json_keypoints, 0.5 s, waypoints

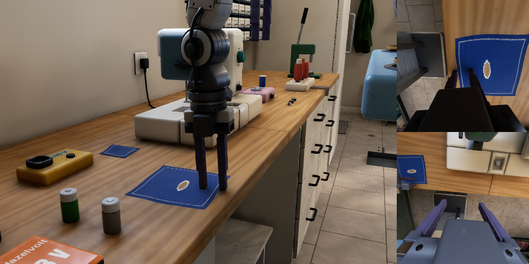R 605 -177 272, 0 0 -100, 0 -100 0, 80. L 601 117 15, -6 0 -100, 99 10 -6, 26. Camera 357 694 285, 41 -87 -27, -90 -43 -1
{"right": {"points": [604.8, -177.1, 392.1, 604.9, -127.1, 272.1, 605.0, -227.1, 272.1]}, "left": {"points": [608.5, 117.3, 134.5, 624.2, 119.4, 13.3, 578.1, 114.7, 16.2]}}

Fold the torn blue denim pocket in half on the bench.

{"right": {"points": [605.2, -177.1, 392.0, 605.1, -127.1, 272.0, 605.2, -227.1, 272.0]}, "left": {"points": [651.3, 122.1, 126.9, 626.5, 119.1, 7.8, 588.9, 115.3, 22.7]}}
